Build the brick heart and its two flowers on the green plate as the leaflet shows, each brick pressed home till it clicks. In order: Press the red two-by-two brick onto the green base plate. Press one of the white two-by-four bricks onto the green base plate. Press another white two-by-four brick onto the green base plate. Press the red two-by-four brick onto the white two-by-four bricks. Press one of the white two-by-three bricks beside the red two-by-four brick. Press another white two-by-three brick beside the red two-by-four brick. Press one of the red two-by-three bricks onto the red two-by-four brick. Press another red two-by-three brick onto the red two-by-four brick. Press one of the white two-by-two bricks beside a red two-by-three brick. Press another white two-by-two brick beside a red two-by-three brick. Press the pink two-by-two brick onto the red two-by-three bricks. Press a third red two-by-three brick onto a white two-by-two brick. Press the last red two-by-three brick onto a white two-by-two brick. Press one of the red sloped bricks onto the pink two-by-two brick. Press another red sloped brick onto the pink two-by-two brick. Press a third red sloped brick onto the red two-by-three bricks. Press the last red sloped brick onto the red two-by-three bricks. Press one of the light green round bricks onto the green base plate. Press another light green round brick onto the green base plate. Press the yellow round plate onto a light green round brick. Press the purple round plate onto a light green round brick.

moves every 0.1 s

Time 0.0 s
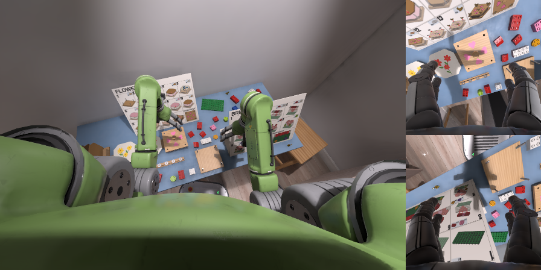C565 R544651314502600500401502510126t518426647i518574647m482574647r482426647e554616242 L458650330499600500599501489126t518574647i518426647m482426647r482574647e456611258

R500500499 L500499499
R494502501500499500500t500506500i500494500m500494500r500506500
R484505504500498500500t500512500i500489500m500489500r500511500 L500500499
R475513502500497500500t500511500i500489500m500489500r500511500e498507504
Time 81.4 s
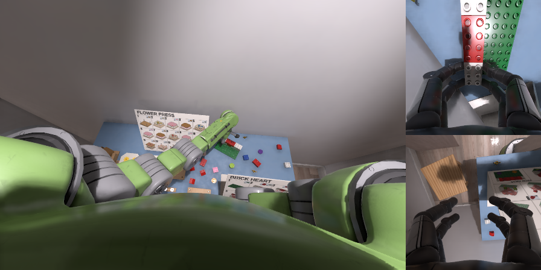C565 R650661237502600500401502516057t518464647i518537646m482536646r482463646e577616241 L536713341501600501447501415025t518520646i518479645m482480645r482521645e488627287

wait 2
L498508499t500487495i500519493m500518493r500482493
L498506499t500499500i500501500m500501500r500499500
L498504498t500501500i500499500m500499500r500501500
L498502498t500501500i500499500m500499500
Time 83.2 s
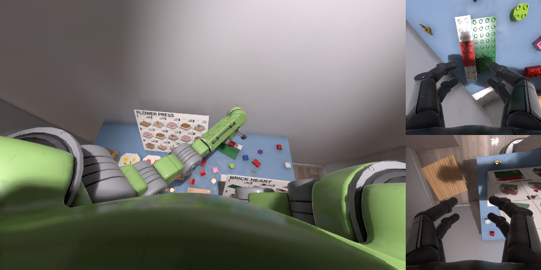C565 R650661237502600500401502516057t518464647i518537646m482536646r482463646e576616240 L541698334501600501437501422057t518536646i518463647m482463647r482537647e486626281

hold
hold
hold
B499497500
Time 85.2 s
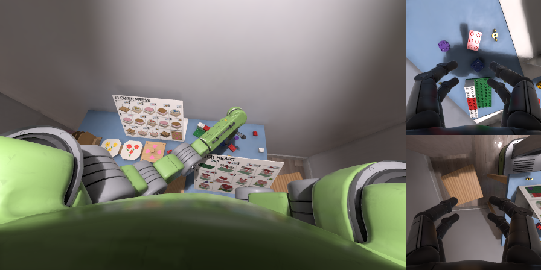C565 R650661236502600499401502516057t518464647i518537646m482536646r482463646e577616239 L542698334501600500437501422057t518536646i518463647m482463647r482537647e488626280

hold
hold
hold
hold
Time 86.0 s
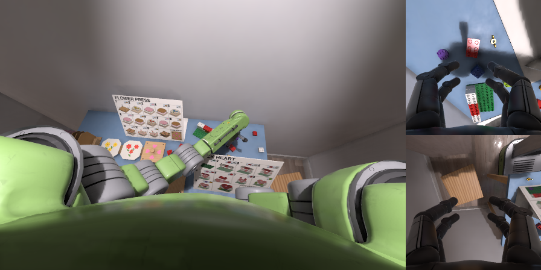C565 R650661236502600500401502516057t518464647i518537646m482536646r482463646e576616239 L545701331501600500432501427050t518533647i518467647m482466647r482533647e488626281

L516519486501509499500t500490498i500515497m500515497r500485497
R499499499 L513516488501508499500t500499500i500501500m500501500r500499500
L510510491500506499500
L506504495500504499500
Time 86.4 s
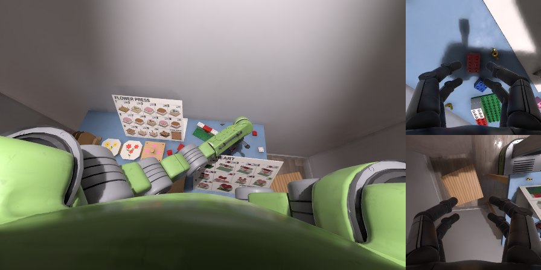C565 R650661237502600500401502516057t518464647i518537646m482536646r482463646e576616240 L550708327501600500425501434045t518531647i518470646m482470647r482530646e492626280

hold
L499499499500500500500
Lr500501500
L499500499t500498500i500502500m500503500r500498500
L499506498t500495499i500506499m500506499r500494499
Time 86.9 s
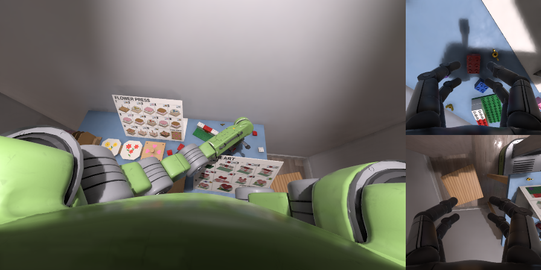C565 R650661236502600500401502516057t518464647i518537646m482536646r482463646e576616240 L551708326501600500424501435046t518531647i518469647m482469647r482531647e493626280

L499512498501499500500t500498500i500502500m500502500r500498500
L499518498
L499520498
L499517499
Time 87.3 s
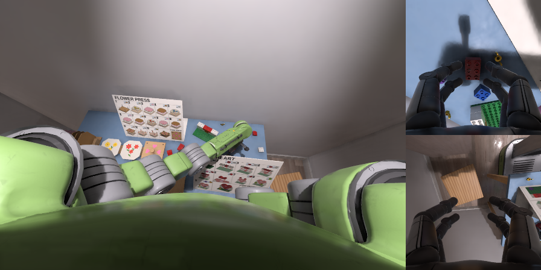C565 R650661236502600500401502516057t518464647i518537646m482536646r482463646e576616240 L551715326500600501425501434042t518529647i518471647m482471647r482528646e494626281

L499511499
L499505499
L499501499
hold
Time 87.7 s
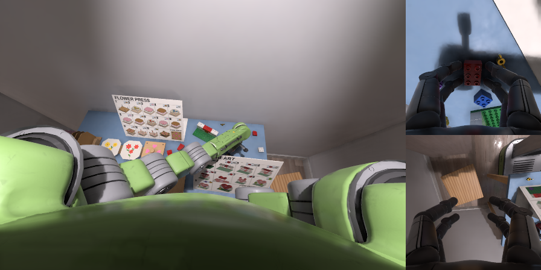C565 R650661236502600500401502516057t518464647i518537646m482536646r482463646e576616240 L551719326501600501425501434042t518529647i518471647m482471647r482529646e495626282

hold
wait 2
L500498500
L500497500
hold
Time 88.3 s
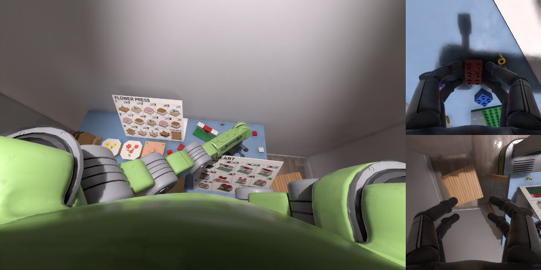C565 R650661236502600500401502516057t518464647i518537646m482536646r482463646e576616240 L551718326501600501425501434042t518529647i518471647m482471647r482529646e495626282

hold
Lt500499500i500501500m500501500
L499500499t500493500i500506500m500506500r500494500
L499501498499501500500t500488500i500512500m500512500r500489500
Lt500487500i500512500m500512500r500488500
L499500499t500499500i500508500m500508500r500492500
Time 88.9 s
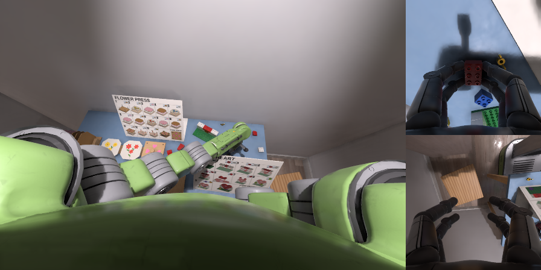C565 R650661236502600500401502516057t518464647i518537646m482536646r482463646e576616240 L551718326501600500424501435028t518521648i518478648m482478647r482522647e496625283

Lt500496498i500506498m500505498r500496498
L498499499t500492496i500511495m500509496r500491496
L498488499t500489495i500513494m500512494r500487494
L498475502500499499500t500490496
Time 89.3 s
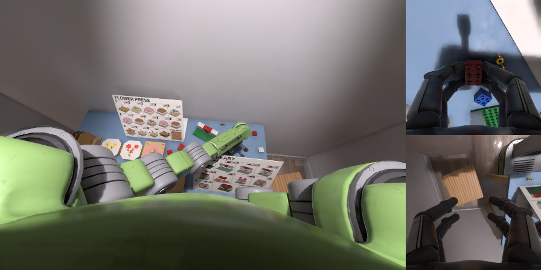C565 R650661236502600500401502516057t518464647i518537646m482536646r482463646e576616239 L551716326501600500424501435027t518521647i518478647m482479647r482521646e495626282

L488467510500496499500r500488496
L475465519500492500500r500489497
L464472529500490501500
L456481536500489501500
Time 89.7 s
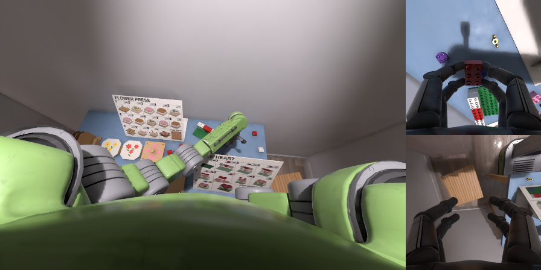C565 R650661237502600500401502516057t518464647i518537646m482536646r482463646e576616240 L542703334502600501431502428027t518521646i518478646m482479646r482521646e487627282

L452489540500489500500
L452494539500489500500
L457500535500490501500
L464504529500492501500
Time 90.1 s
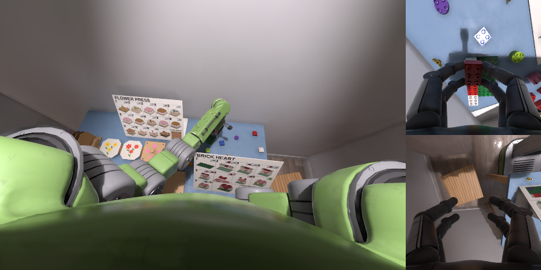C565 R650661236502600500401502516057t518464647i518537646m482536646r482463646e576616239 L522700350502600500444501417027t518521646i518478646m482479646r482521646e480626287

L476510518501495501500
L487512508501497501500
L494509501
hold
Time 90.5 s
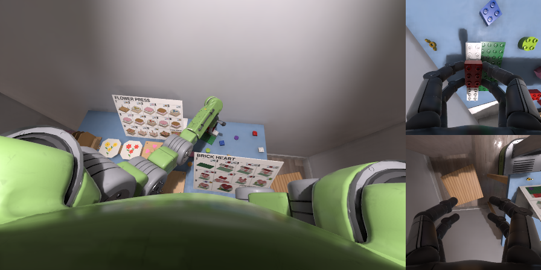C565 R650661236502600500401502516057t518464647i518537646m482536646r482463646e576616239 L515705355501600500448500414027t518521646i518478646m482479646r482521646e478626291

hold
hold
L499500499t500488496i500517494m500516495r500485495
L499501500500501500500t500480492i500528488m500527489r500474489
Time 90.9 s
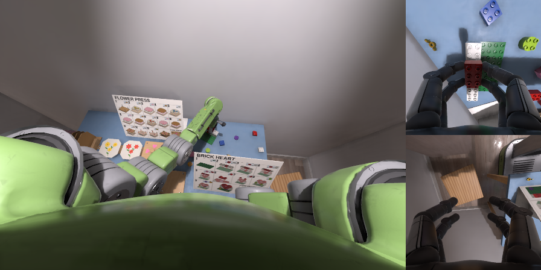C565 R650661236502600500401502516057t518464647i518537646m482536646r482463646e576616239 L515705355501600500448501414027t518521646i518478646m482479646r482521646e478626290

L499502500t500475488i500535482m500534483r500466483
L499502499t500475488i500536482m500534483
L499501499t500475488
hold
